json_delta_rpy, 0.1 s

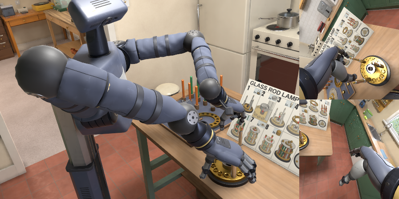R 414 -372 340, 0 0 -100, 100 0 0, 96, tips 15 -12 123, 21 106 124, 4 106 125, -13 107 122, -28 104 102. L 510 -23 242, -6 16 -98, -94 -33 0, 43, tips 15 -7 124, 15 -86 125, 6 -43 74, -10 -40 66, -22 -39 59. Base. Camera 287 -917 892, -8 87 -49, 99 3 -11

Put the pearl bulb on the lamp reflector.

{"left": {"position": {"x": -0.2, "y": 6.0, "z": 0.0}, "grip": 0.40, "thumb": {"thumb_x": 0.0, "thumb_y": -5.9, "thumb_z": 0.0}, "index": {"index_x": 0.0, "index_y": 5.3, "index_z": 0.0}}}
